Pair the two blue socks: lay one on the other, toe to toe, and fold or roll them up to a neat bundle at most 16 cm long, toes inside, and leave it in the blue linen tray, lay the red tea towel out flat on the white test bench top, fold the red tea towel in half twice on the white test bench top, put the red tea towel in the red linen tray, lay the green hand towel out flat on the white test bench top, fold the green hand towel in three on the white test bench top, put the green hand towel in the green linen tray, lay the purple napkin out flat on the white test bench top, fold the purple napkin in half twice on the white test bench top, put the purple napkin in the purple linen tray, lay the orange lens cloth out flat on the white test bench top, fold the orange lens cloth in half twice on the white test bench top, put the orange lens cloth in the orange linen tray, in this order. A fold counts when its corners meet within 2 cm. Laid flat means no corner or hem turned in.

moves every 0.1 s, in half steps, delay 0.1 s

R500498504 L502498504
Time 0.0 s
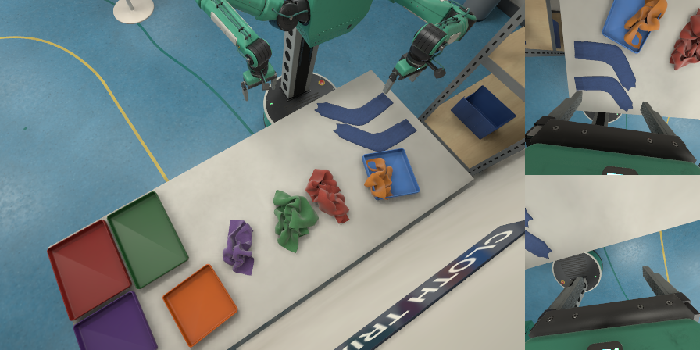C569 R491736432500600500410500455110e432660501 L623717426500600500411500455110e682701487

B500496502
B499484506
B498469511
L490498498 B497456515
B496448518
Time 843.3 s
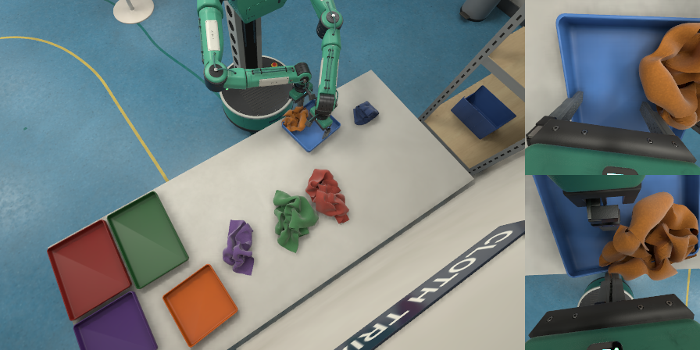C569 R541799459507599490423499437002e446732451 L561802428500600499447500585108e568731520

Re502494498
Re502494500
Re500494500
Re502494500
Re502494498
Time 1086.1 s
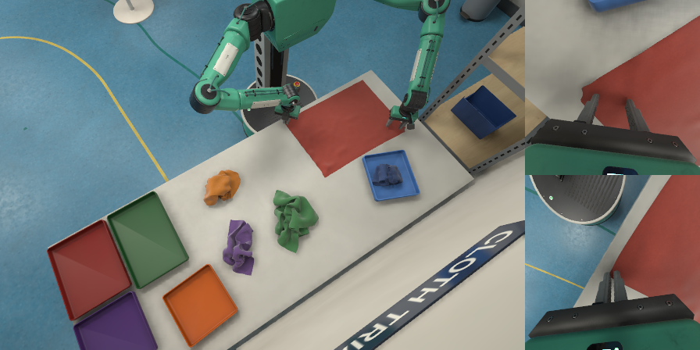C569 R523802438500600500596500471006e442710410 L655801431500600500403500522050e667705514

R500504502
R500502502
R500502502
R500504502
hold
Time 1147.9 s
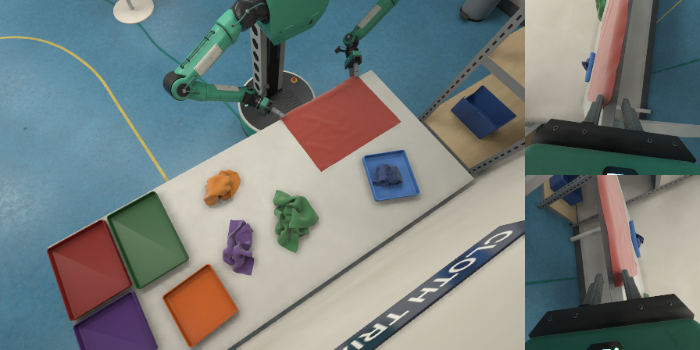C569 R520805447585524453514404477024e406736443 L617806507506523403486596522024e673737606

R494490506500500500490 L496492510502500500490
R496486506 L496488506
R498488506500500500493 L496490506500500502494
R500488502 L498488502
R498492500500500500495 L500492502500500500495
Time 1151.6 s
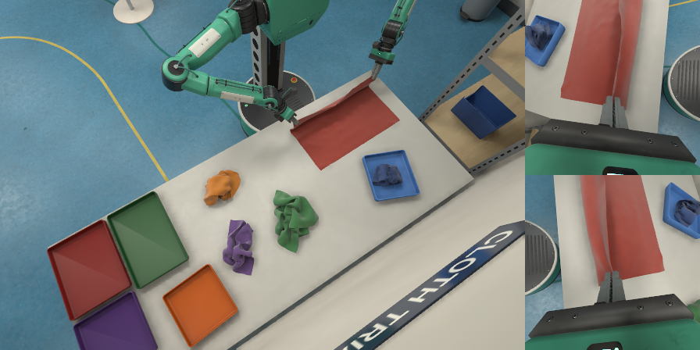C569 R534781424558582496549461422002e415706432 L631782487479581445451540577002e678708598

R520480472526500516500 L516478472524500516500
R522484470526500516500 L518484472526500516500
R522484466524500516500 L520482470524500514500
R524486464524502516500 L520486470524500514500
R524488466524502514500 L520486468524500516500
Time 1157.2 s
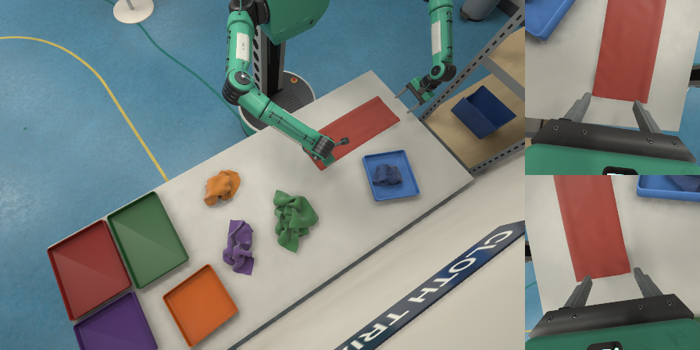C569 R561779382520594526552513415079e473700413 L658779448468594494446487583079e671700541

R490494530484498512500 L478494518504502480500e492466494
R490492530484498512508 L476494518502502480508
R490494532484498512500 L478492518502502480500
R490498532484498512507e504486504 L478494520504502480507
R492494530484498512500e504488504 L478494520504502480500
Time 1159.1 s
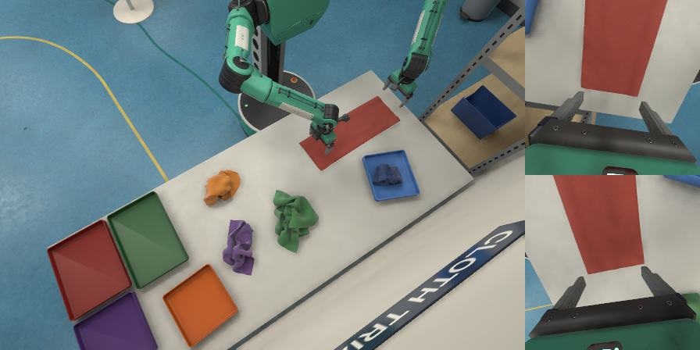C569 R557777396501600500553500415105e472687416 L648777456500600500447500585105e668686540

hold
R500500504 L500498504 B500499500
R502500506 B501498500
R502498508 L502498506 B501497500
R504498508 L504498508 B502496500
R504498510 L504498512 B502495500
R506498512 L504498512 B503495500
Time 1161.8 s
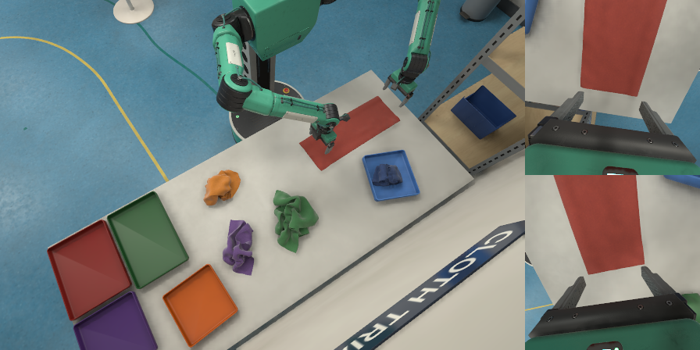C569 R557777396501600500554499416105e472683392 L648777456500600499447500585105e659688543

R516500530 L516498530 B507484501
R514498530500502500500 L514496530 B508485500
R516498530 L516498530 B508485500
R516498528 L518500528 B507485500
R516498528 L516498528 B507485500
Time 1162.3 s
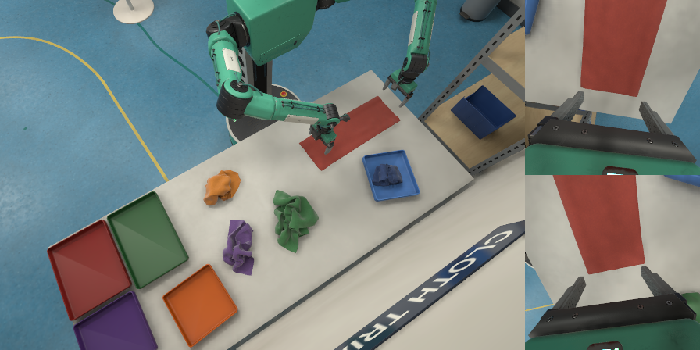C569 R557777396500600500553500415105e473682385 L648777456500600499446500584105e655689544

R514498530 L512496528 B507485500
R512498528e526496508 L512496526 B507486501
R512500526 L514498526 B506486500
R514498524 L514498526 B506487500
R512498524 L512498524e500500516 B506488500
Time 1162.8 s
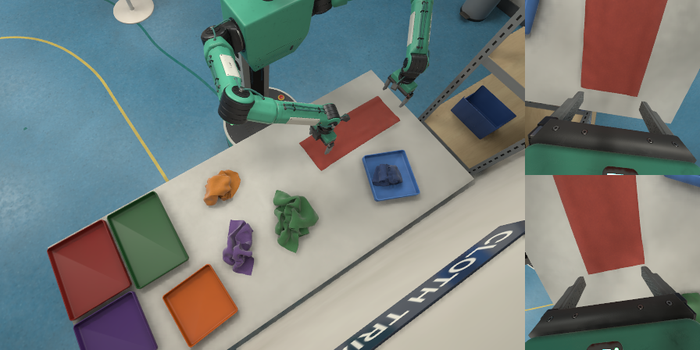C569 R557777396500600500553500415105e474681380 L648777456500600499447500584105e651691545

R512498522 L512498522 B506488500
R510500520 L512498520 B505488500
R508500520 L508498520 B505489500
R508496520 L508496518 B505491500
R508496518 L508498518 B504491500
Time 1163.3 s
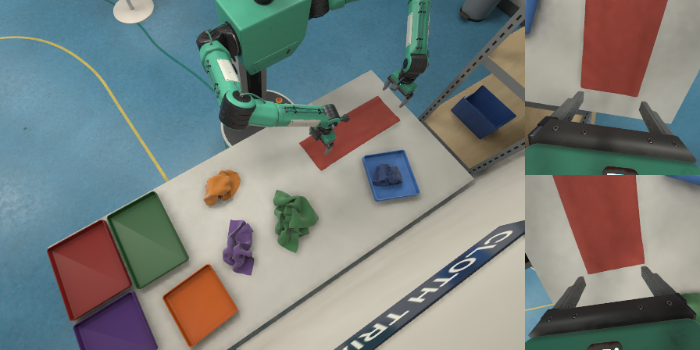C569 R557777396500600500553500415105e475681376 L647777456500600499447500584105e647692545

R508498516 L508498516 B504492500
R506498514 L504498514 B503493501
R504498512 L504498512 B503493500
R504498512 L504498512 B503494500
R502498508 L502496510 B502495500
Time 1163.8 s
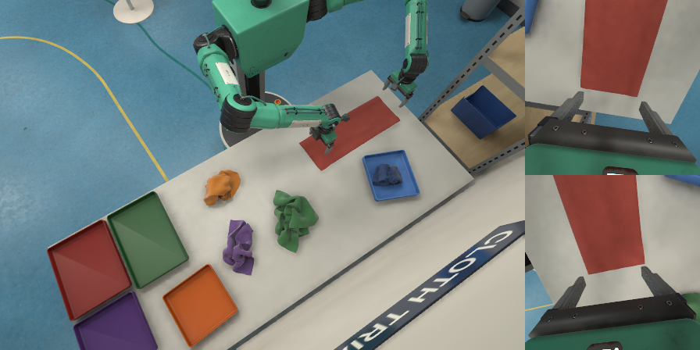C569 R557777396500600500553500415105e476681374 L648777456500600499446500584105e645693545

R502500506 L502498508 B501497500
R502498506 L502498506 B501497500
L500496504
R498498502
hold
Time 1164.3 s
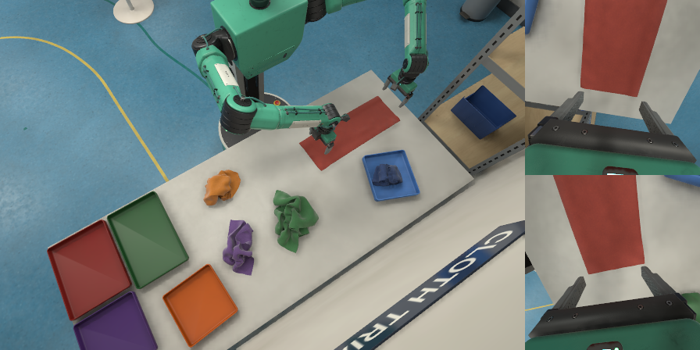C569 R557777396500600500553500415105e476681373 L647777456500600500446500584105e644694545

R498498502
hold
hold
R496510500 L498508500
R496522500 L498522500e504514492
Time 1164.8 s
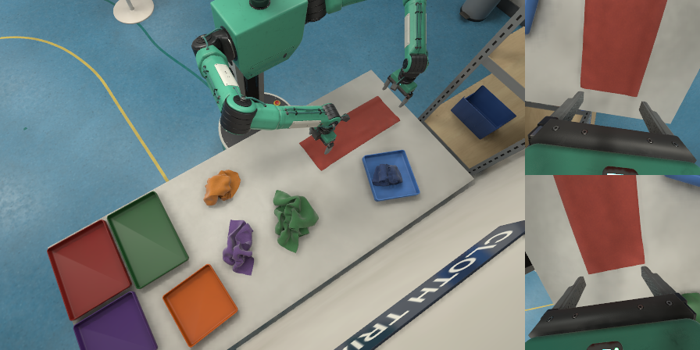C569 R557778396500600500553500415105e476682372 L647778456500600499446500584105e644694545

R498536498500498500500 L498538500e506526490
R498546498 L498546500500498500500e506532488
R498554498 L498552500e506534488
R496554498500498500500 L498550500e506534486
R496552498 L500550500e506532484
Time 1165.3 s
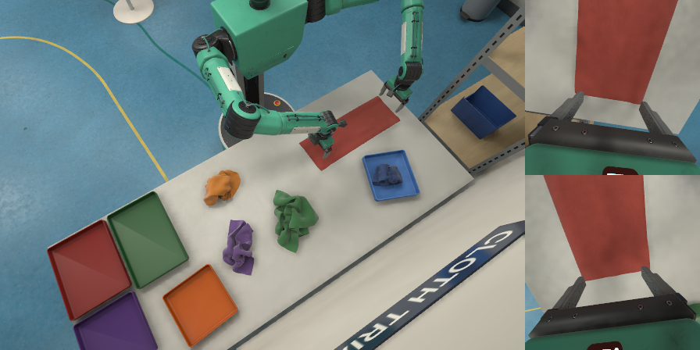C569 R557789396500600500554500416105e478688372 L648789456500600500446500584105e645700544

R496550498 L498550500e504526482
R496542498 L498542500500498498500
R496530500 L498526498
R498512500 L498510500
R498504502500498500500
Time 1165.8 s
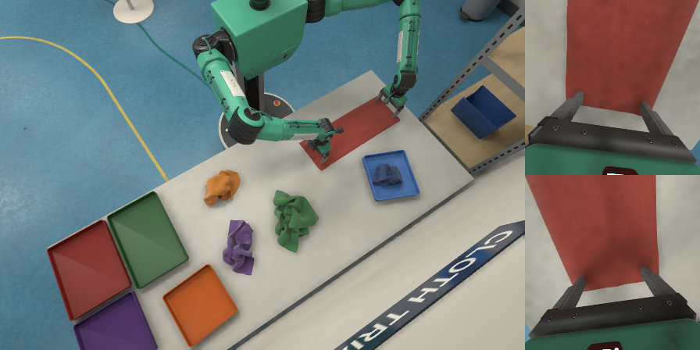C569 R557801395500600500555500416105e481696371 L648800456500600500445500583105e646706541

hold
hold
R496498500
hold
R496498498 L496496500
R496498498 L496496498
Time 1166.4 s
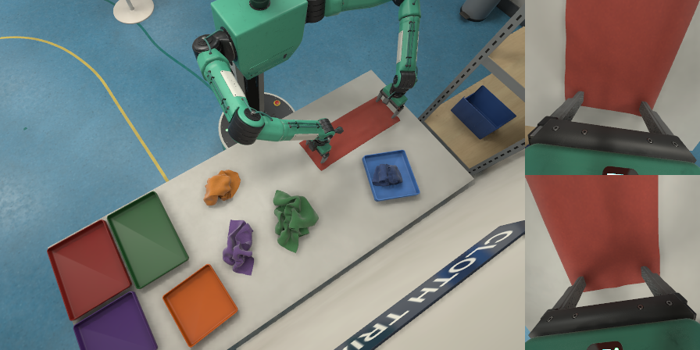C569 R556801395500600500555500417105e481696371 L648800456500600500445500583105e646706541

hold
hold
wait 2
R496500500 L496500502
R496502500 L496502502
R498504502 L498502500
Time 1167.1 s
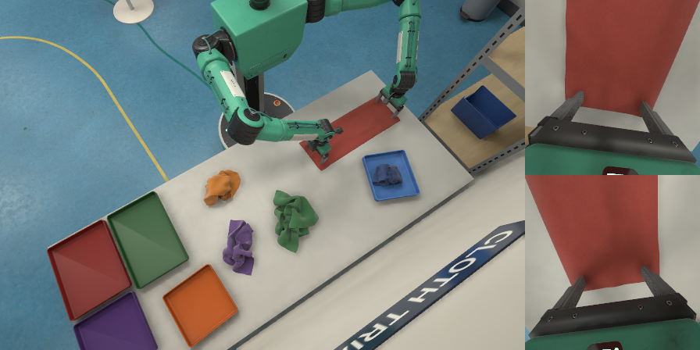C569 R556801395500600500555500417105e481696371 L647801456500600500445500584105e646706540

R498504502 L498502500
R498504500 L498502500
L498502500
R498502500 L498502500
hold
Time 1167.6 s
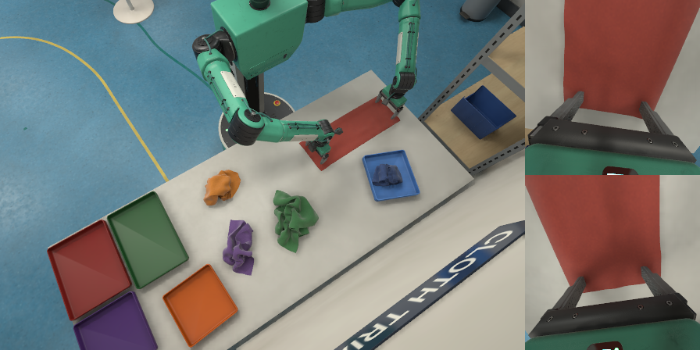C569 R556802395500600500555500417105e481697371 L648802455500600500445500584105e646707540

hold
hold
R496500498 L496498504500498500500
R496502496500496500500 L492500510500496500500
R498502490500492500500 L484502514500494500500
R498502486500490500500 L476502518500490500500
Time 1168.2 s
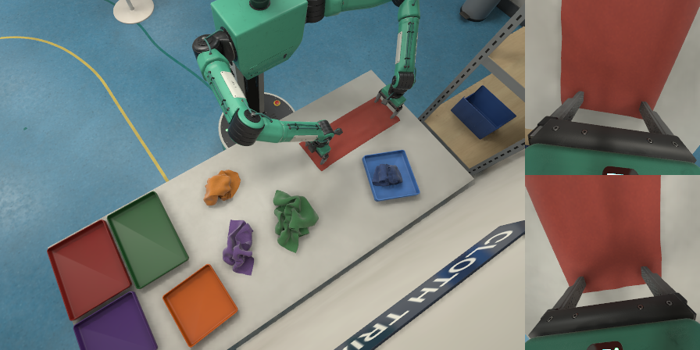C569 R556802394500600500557500418105e481697371 L647802457500600500443500582105e646707541

R498502482500488500500 L470502522500486500500
R498502480500486500500 L464504526500486500500
R498502478500484500500 L460502526500484500500
R500502478500482500500 L458502528500484500500
R502502476500484500500 L458502526500484500500
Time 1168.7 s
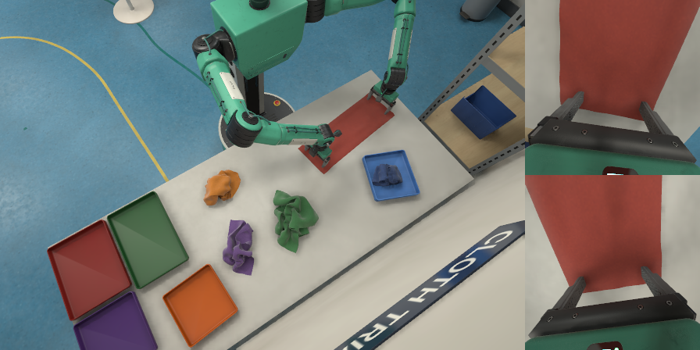C569 R556803389500600500568500427105e479699370 L637803463501600500432501574105e645708547

R504502476500484498500 L458502524500482502500
R504502476500484500500 L460502520500484500500
R504502476500484500500 L462502516500486500500
R504502478500486500500 L464502514500486500500
R504502480500488500500 L466502512500486500500
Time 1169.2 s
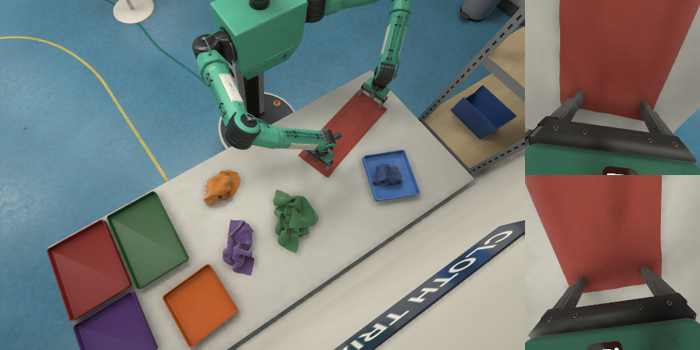C569 R558802383500600500578500437105e478701369 L628803468500600500423501563105e644709551

R504502486500490500500 L474502510500490500500
R502502492
hold
R498502500
hold
R498502498500498500500 L494502502500498500500
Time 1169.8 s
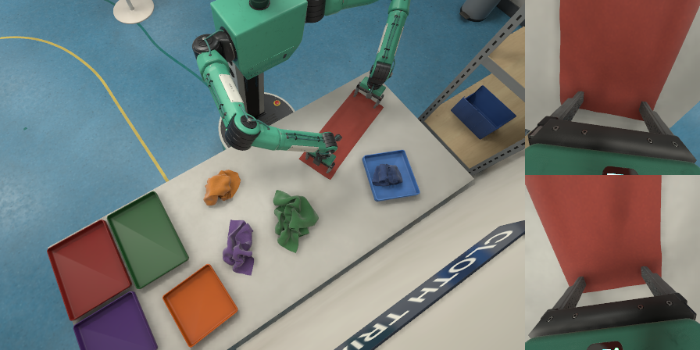C569 R559803381500600500580500440105e478702369 L625803469500600500420501560105e644710552

R500502494500496500500 L486502504500496500500
R502502490500494500500 L480502504500494500500
R504502488500492500500 L480502504500492500500
R506502484500490500500 L476502506500490500500
R508502480500488498500 L468502506500488500500
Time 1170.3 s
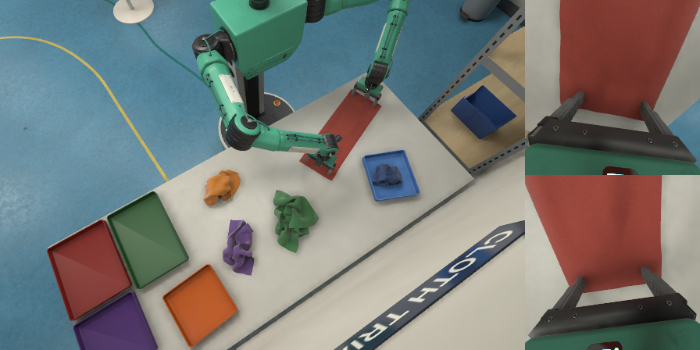C569 R560803378500600500583500444105e478703369 L621803470500600500417500556105e644710552

R510502478502486498500 L464502506500486500500
R510502476500484500500 L460502506500486500500
R512504476500484500500 L460502506500486500500
R512502478500486500500 L460502504500484500500
R512502478500486500500 L460502502500484500500
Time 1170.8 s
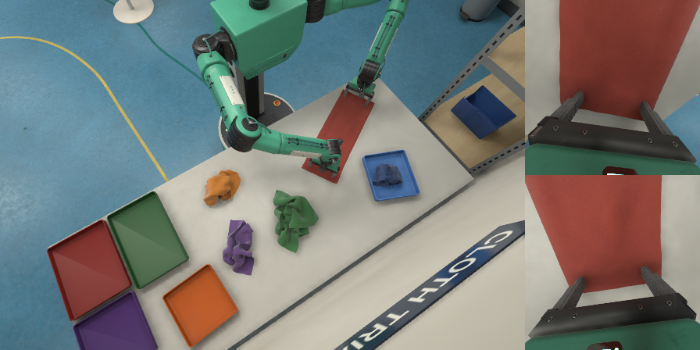C569 R563802372500600500590500457105e479706369 L611803471500600500410500543105e644711550

R512504478500484500500 L460502500500486500500
R512502478500484500500 L458502500500486500500
R512502478500486500500 L458502500500484500500
R512504480500486500500 L458502498500484500500
R510502482500486500500 L458502498500486500500
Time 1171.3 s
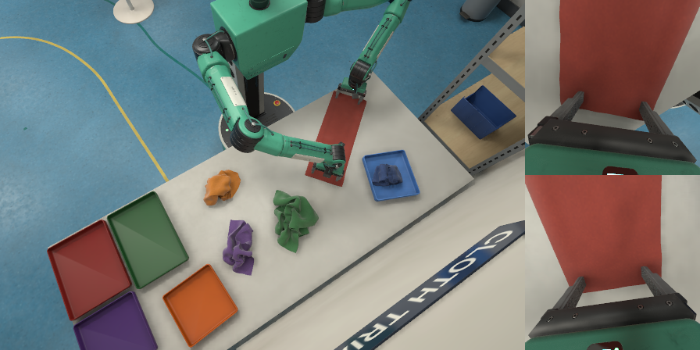C569 R567803367500600500595500468105e481709370 L602803471501600500405501532105e645712545

R510502480500486500500 L456502498500486500500
R512502480500484500500 L456502496500486500500
R510504482500484500500 L456502492500486500500
R510504482500486500500 L454502492500486500500
R510502480500486500500 L454502490500484500500
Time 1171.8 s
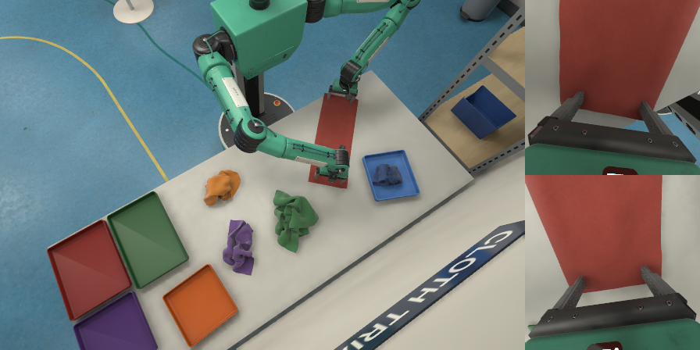C569 R570803362500600500598500481105e484712371 L591803470501600500402500519105e646713536

R510502480500484500500 L454502488500484500500
R508504480500484500500 L452502488498486500500
R508502482500486500500 L450502486498486500500
R508502482500486500500 L450502486500486500500
R508504482500486500500 L450502482500486500500
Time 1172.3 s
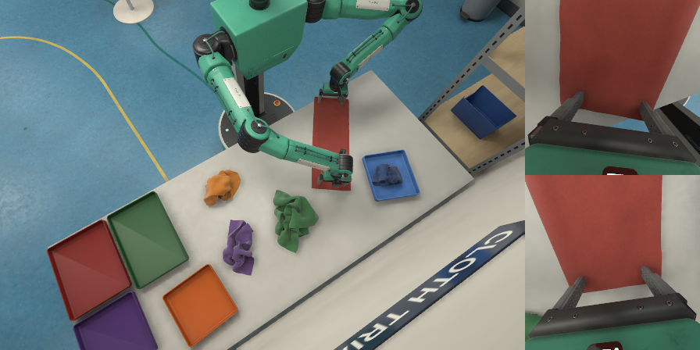C569 R573802356500600500600500496105e487715373 L578803466500600500400500504105e646717520

R506502482500484500500 L450502482500484500500
R506502482500484500500 L450502482500484500500
R506504484500486500500 L450502480500486500500
R506504486500486500500 L448502480500486500500
R506502486500486500500 L448502480500486500500
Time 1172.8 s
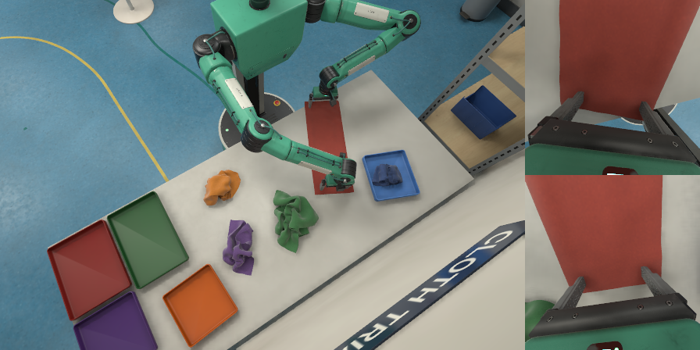C569 R576803352500600500600500508105e490717374 L567803462500600500400501492105e644721507

R504502486500486500500 L448502478500484500500
R504504488498484500500 L448502478500484500500
R502504490498484500500 L446502478498486500500
R502502492500486500500 L446502478498486500500
R500502492500486500500 L446502478500486500500
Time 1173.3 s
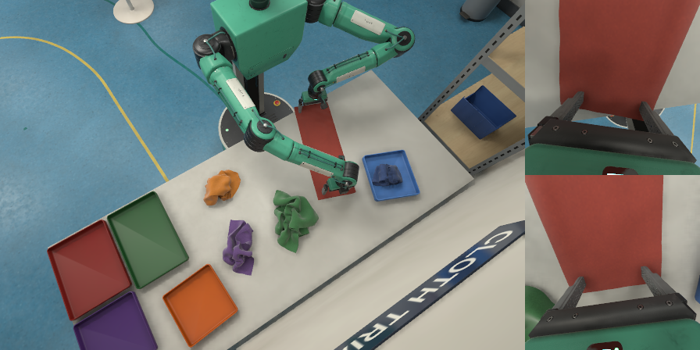C569 R577802349500600500597500523105e492719376 L552803456500600500403500477105e636728487

R500504494500486500500 L446502480500486500500
R500502496500484500500 L444502480500484500500
R498502500500484500500 L444502480500484500500
R496504502500486500500 L444502478500486500500
R496504502500486500500 L442502480498486500500
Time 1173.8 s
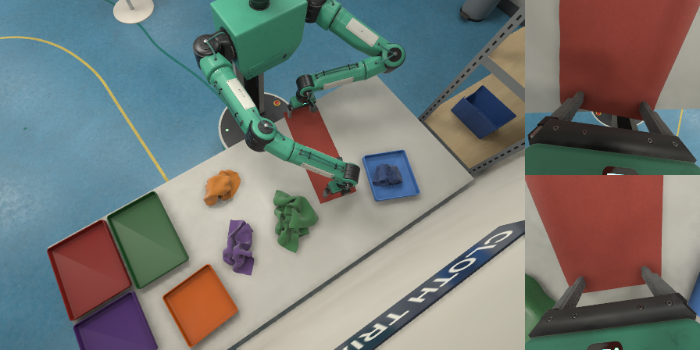C569 R578803347500600500593500536105e493720376 L538803450500600500407500464105e626735472

R494504504500484500500 L442502480498486500500
R492502506500484500500 L442502480500484500500
R492504506500484500500 L440502480500484500500
R492504506500486500500 L444502480500486500500
R492502506500488500500 L454504484500490500500
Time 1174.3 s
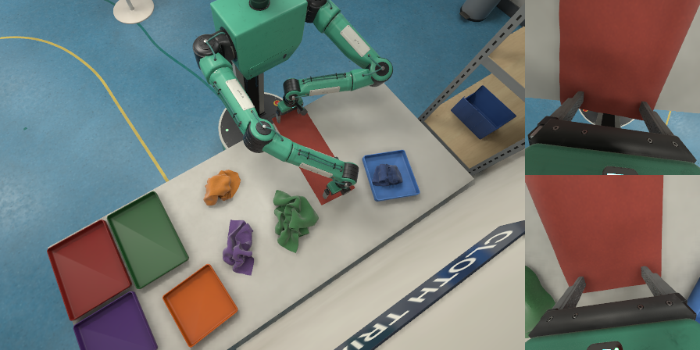C569 R577803348500600500588500548105e491720375 L523803445501600500412501452105e614741460

R492504506500490500500 L464502488500492500500
R494504506502492500500 L472502490500492500500
R494502506 L480502494
R496502504500498502500 L490502498
hold
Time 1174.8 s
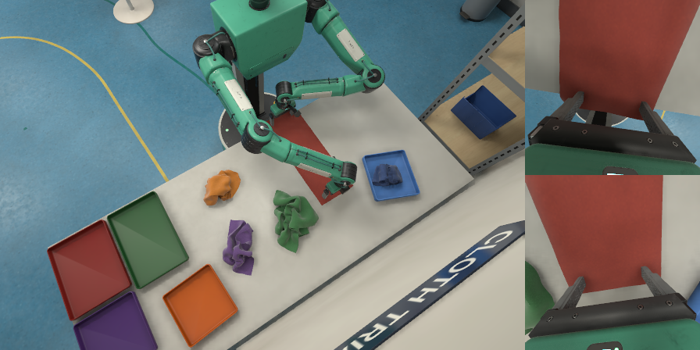C569 R575802349500600500585500553105e490720374 L517803443500600500415501447105e609743456

L498502500
hold
R498494502500500500497 L498496500500500500497
R498478502 L498482500
R496454502500500500495 L500466500500500500497
R492434504502502500500e488462494 L500452502
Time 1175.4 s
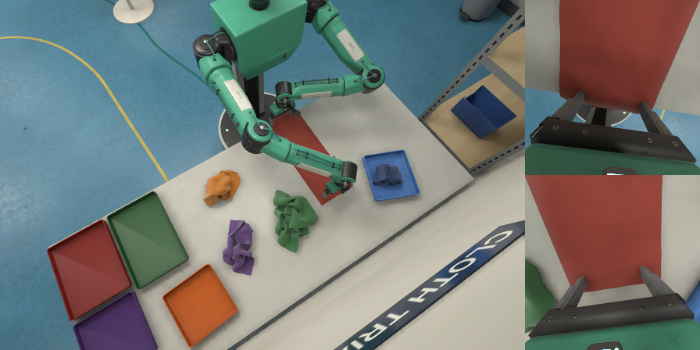C569 R575800349500600500585500553098e489717374 L517800442500600500415500447099e608741455

R480436510502510498496 L504454500498506500500
R464452518504520496500 L512470496496516502500
R450468524506528496495 L518486494496522502494
R446472526508530496500 L520488492494524502500
R446472528508530496495e436478478 L520490494494524502497
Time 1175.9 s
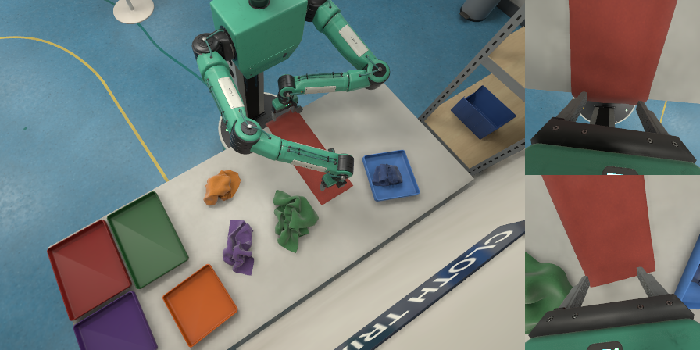C569 R569788352502600502591497541089e478709369 L520792441499600498410498456093e611736456

R446472528508530496500e436476482 L522492494494524502500
R446472528508532496495e436480484 L522492494496524502497
R446474526508532496500e434482488 L522490494496524502500
R446472526506530496496 L520490494494524502496e526480520
R446476530506530496500 L520492494494524502500e524480522
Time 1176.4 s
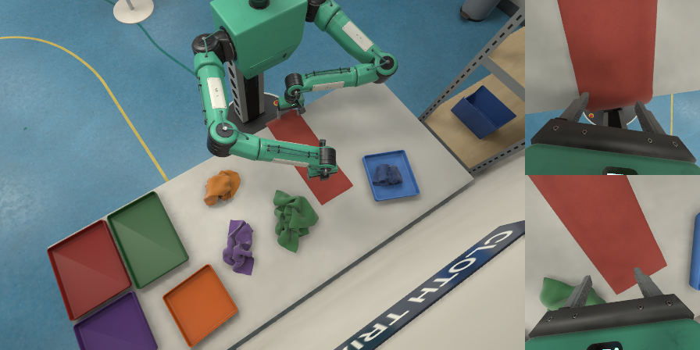C569 R553780360509599507599490511075e456701363 L526790439495600493402494479083e620730462

R450474532508530494495 L522488492494522502497
R450482534508530496500 L522492494496522502500
R454486534508530498500 L522492494494524502497
R460490536510530498500 L522490492494524502500
R462494538510530498496 L520490492494524502496
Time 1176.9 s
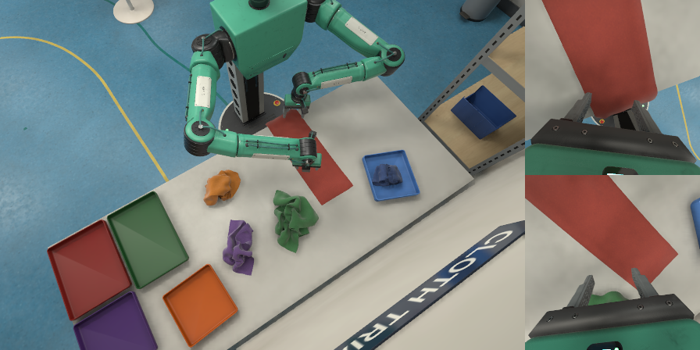C569 R540775368515598510597487482070e440698362 L532788437492599490400492502077e626726469

R464498542510530500500 L520490492494524502500
R466502544510530500500 L522490494496524502497
R470504546510528500500 L522490494496524502500
R470506544512528500496e470500502 L522492494494524502497
R470506546512530500500 L520492494494524502500
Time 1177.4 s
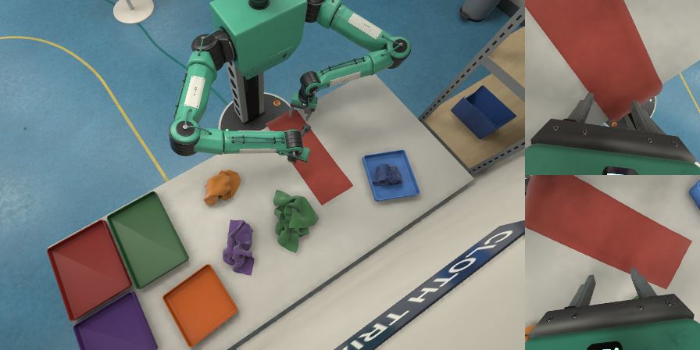C569 R532775378519597514590488457066e431698363 L537786435487598488403490522070e630724474

R468504544510530500500 L522492494494522500496
R468506546510530500500 L520490494494522502500
R468504546510530500496 L522490494494524502497
R468506544510528500500 L522490494496524502500
R470504544510528500500e472502506 L522492494496524502497
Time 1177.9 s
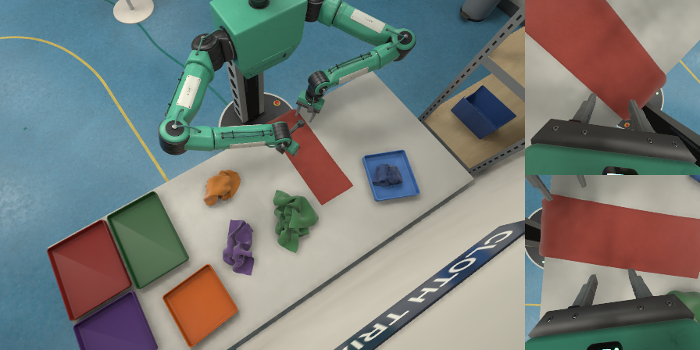C569 R523777389524596517574493433058e422699364 L543783432483597486410490543060e635721482

R470504544510530500500e472500506 L520492494494524502500
R472502540510526500497e474502506 L518492494494520502500
R478502532508520500507 L514492496496516500500
R486502520504512500500 L508496498498510500500
R494500510502506500500 L504498500
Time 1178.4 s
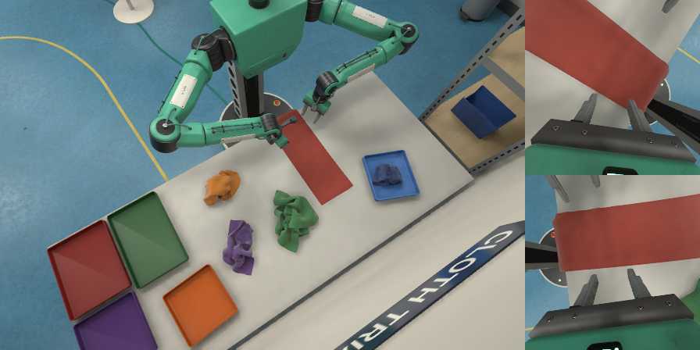C569 R516779400529594519554500416055e414700366 L548781430478597486422492561057e638719488

L502498502500500500503
L500498502500500500500
L500498502500500500495
hold
hold
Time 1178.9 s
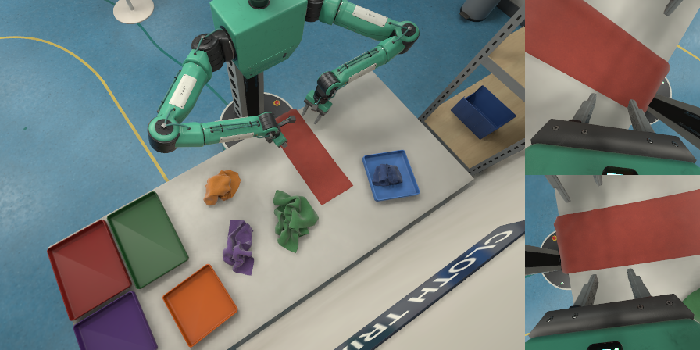C569 R515779400529594519553500415055e414700366 L549781430478597486422491562055e638719488

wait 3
R502500502 L500500504
R504500502
hold
L500500502
hold
